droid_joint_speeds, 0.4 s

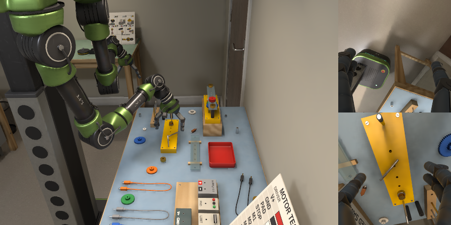R joints -57 9 98 -31 -88 -119, 375 149 81, -6 5 -100, -99 13 7, 102, tips 0 -60 146, 12 58 146, -12 58 146. L joints 99 5 108 40 -102 113, 80 642 115, -1 -1 -100, 94 33 -1, 126, tips 0 75 145, 12 -74 147, -12 -74 147. Torso joints 626. Base. Camera 499 -1005 851, -9 85 -51, 100 7 -5

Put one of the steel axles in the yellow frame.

[-0.05, 0.11, -0.18, -0.19, -0.33, 0.53, 0.48, 0.000, 0.034, -0.012, 0.000, -0.037, -0.021, 0.000, -0.037, -0.016, 0.00, 0.00, 0.00, 0.00, 0.00, 0.00, 0.00, 0.000, 0.000, 0.000, 0.000, 0.000, 0.000, 0.000, 0.000, 0.000, 0.000, 0.000, 0.000, 0.000]
